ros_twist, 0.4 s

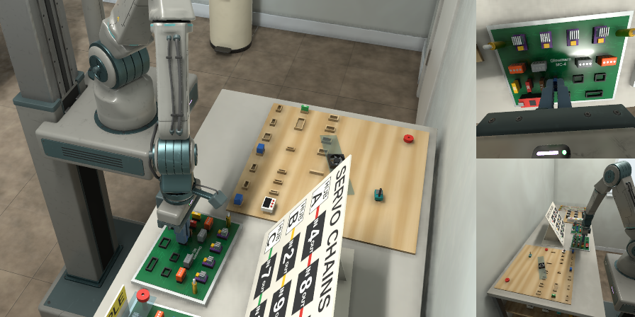R 319 -307 893, 0 0 -100, -7 -100 0, 6. Base. Camera 653 -1046 1835, -21 71 -67, 96 28 0

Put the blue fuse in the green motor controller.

twist: {linear: {x: 0.002, y: 0.005, z: -0.024}, angular: {x: 0.00, y: 0.00, z: 0.00}}
gripper: {position: 0.000}
cmd_vel: {linear: {x: 0.000, y: 0.000}, angular: {z: 0.000}}
